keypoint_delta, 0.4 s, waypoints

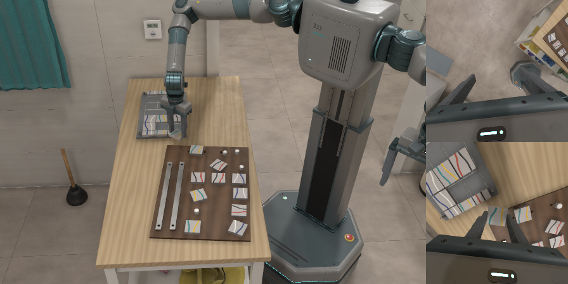R -155 1184 1455, 0 100 0, 84 0 -54, 54. L 482 785 724, 0 100 0, -73 0 68, 128. Base. Camera 1262, 0 65 76, 100 0 0

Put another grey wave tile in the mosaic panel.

R450504663498501476502500528 L500500500500500500500500500 B500500500
